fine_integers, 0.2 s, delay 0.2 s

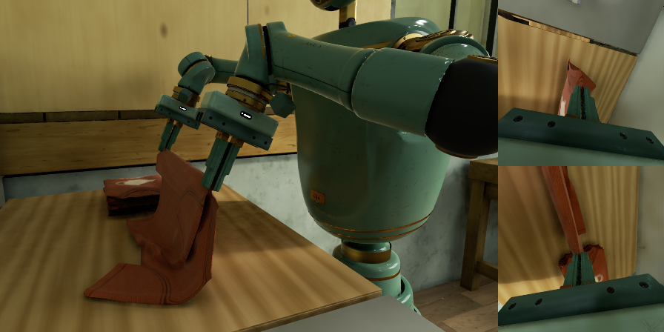R 476 -205 985, 43 0 -90, 90 0 43, 4. L 476 197 987, 43 0 -90, 90 0 43, 4. Base. Camera 623 689 1111, -38 -90 -19, -92 39 -1
47645,-20517,98529,19774,19737,4414,379,47570,19702,98748,19790,19754,4484,436,0,0,0

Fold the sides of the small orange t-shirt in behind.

44690,-20559,95882,20052,19997,4042,501,44515,19673,96199,20049,20018,4095,541,0,0,0
